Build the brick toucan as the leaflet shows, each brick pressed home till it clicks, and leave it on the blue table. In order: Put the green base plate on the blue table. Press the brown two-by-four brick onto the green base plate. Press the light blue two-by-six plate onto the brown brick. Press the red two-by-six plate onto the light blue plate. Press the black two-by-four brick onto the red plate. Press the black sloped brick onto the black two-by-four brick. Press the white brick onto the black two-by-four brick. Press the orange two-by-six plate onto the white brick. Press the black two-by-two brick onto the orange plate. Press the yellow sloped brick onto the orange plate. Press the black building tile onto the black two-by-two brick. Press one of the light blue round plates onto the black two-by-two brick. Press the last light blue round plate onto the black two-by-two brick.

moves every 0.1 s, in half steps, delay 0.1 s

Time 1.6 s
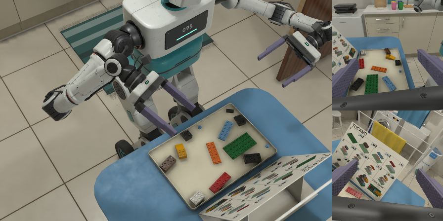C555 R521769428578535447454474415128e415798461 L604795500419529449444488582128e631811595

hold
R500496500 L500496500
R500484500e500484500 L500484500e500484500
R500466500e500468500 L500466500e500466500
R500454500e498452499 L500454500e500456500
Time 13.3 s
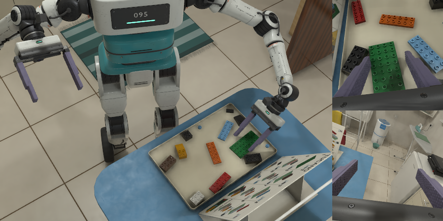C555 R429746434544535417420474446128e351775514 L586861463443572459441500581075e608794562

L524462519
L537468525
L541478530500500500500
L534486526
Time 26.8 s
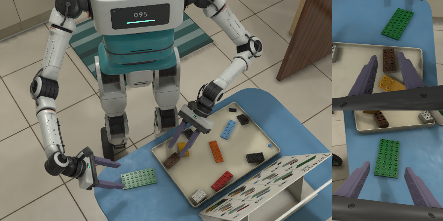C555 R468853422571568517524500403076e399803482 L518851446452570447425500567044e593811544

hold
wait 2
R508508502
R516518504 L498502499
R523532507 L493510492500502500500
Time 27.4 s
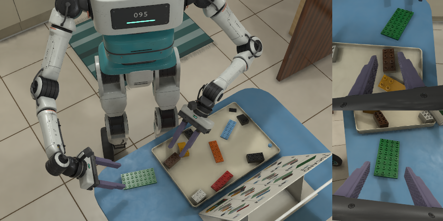C555 R469854422571568518524500403076e399803482 L518851446452570447426500567044e593811544

R526540506 L487522487498506499500
R521538504499500502500 L481534484498508499500
R511530501 L480542483500506500500
R502524501 L488536487500504500500
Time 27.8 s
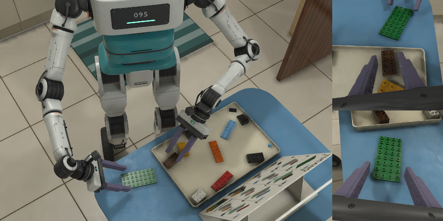C555 R473862423571569517524500403076e403805482 L515857443450570449428500570044e590812542

R498518499500500500460 L497526496500502500460
R500510500500500500460 L500512500500500500460
R503506499500502500460 L498504499500500500460
L499502497500500500460
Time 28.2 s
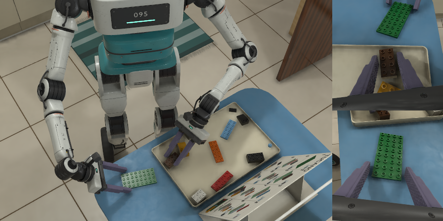C555 R473865423571568517524500403076e405805482 L514862442450570449429500571031e588814540

R504506502500500500460
R504506502500500500490
R504506502500500500490
R504506502499500502490
hold
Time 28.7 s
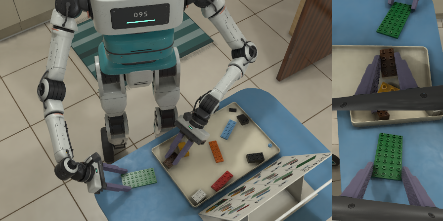C555 R473865423571568517524500403063e405805482 L514862442449570449429500571030e587814540

R502506501
hold
hold
L500488500
L496474498
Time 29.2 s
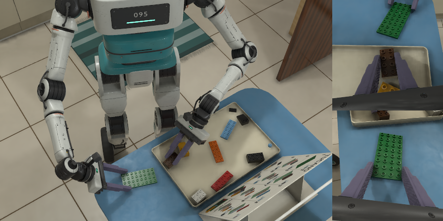C555 R473865423571568517524500403063e405805482 L514862442450570450429500571030e588814540

L482462486500506500500
L463462475500514500500
L451474468500522500500
L445488467500528500500
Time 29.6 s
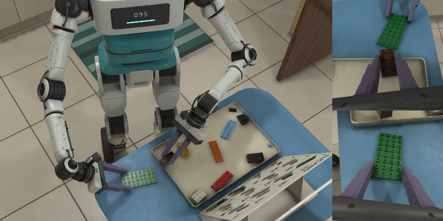C555 R473865423571568517524500403063e405805482 L508854439446570453435500576030e586813535

L443496467500532500500
L443502467500534500500
L444506465500532500500
R502506501500500500500 L443508467500530500500
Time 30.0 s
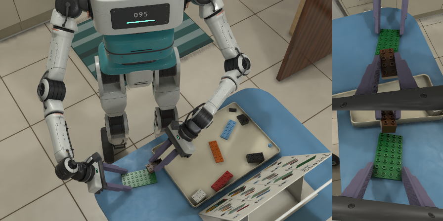C555 R473865423571568517524500403063e405805482 L496854432436570468455500589030e578810520

L446510470498530499500
L450514475498526499500
L462516483500516500500
L474514489
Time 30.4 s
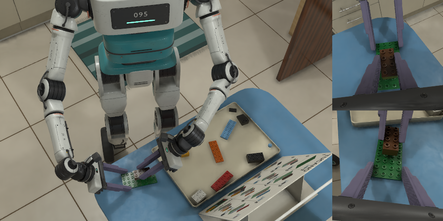C555 R473865423571568517524500403063e405805482 L484856426431570482475500597030e564806507

L488510494
L495504497
hold
hold
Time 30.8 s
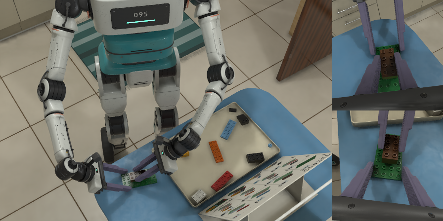C555 R473865423571568517524500403063e405805482 L481858425431570483476500597030e560806504

L504508500
L506514501
L505514503
L503512504499500497500
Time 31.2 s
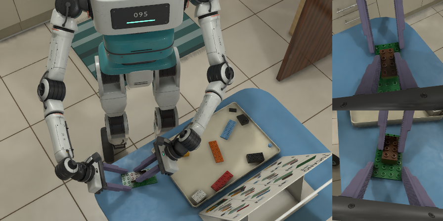C555 R473865423571568517524500403063e405805482 L482860425431570483476500597030e560806505

L499510497
L498508495
L501508494
L504510496500500500500
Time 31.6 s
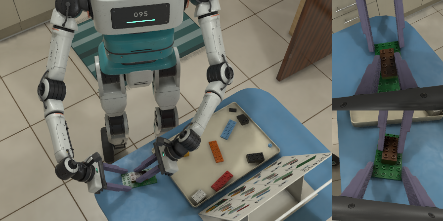C555 R473865423571568517524500403063e405805482 L482860425431570483476500597030e559806505

L500510500
L496510503
L497510501
L500512500
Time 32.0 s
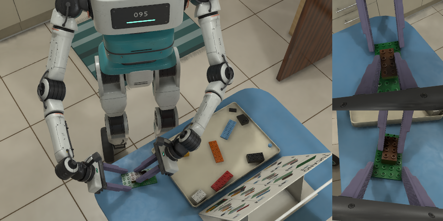C555 R473865423571568517523500403063e405805482 L482860425431570483476500597030e559806505

L502520501501500498500
L503526504502500496500
L506534505503500495500
L507542508505500494500
L509548509506500492500
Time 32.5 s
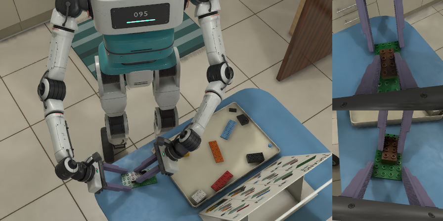C555 R473865423571568517523500403063e405805482 L482860425431570482476501597030e559806505

L510550512
L510552512
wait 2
L506526505503500495500
L502506501502500496514
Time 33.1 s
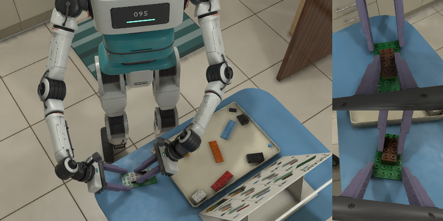C555 R473865423571568517523500403063e405805482 L482861425430570483476500597030e559806505

L502502501501500498500
L502500501
hold
L501500498
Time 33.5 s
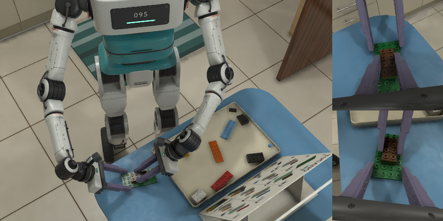C555 R473865423571568517524500403063e405805482 L482861425431570483476500597036e560806505

hold
hold
hold
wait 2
L502498501
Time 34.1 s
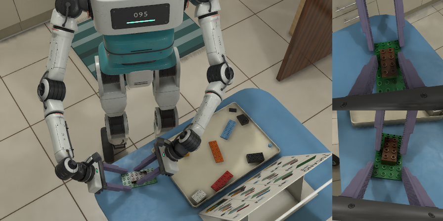C555 R473865423571568517524500403063e405805482 L482861425431570483476500597044e559806505

L512488504e508504506
L528478507
L548466520500498500500
L567460532500494500500
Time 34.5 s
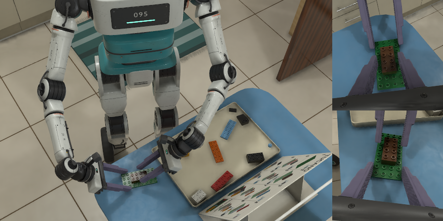C555 R473865423571568517524500403063e405805482 L487857426431571482476500597044e562806506

L579460542500488500500
L585464550503482499500
L586470555503476499500
L586474555503476499500
